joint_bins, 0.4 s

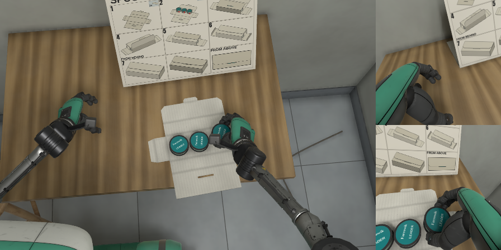R joints 33 92 -60 114 32 -21 98, 465 -370 63, 20 41 -89, 90 -43 0, 51, tips 16 15 124, 24 80 125, 6 82 125, -10 43 55, -22 42 51. L joints 36 20 -49 103 8 -69 73, 536 -12 79, 12 -39 -91, -98 -19 -5, 73, tips 15 -3 124, 24 -91 126, 6 -91 125, -10 -41 66, -21 -39 60. Torso joints 239. Base. Camera 63 -249 1241, 35 -2 -94, -7 -100 0

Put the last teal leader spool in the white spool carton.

122 113 124 116 102 130 144 97 128 128 128 128 128 128 128 128 128 128 128 128 128 128 128 128 128 128 128 128 128 128 193 128 128 128 128 128 128 128 128 128 128 128 128 128 128 128 128 128 128 128
